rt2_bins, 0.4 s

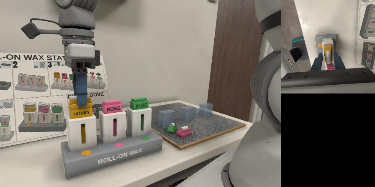R 417 172 163, 1 0 -100, 99 -16 1, 32. Camera 27 303 261, 76 -61 -21, -62 -78 3

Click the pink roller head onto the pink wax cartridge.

0 127 124 149 128 128 128 181
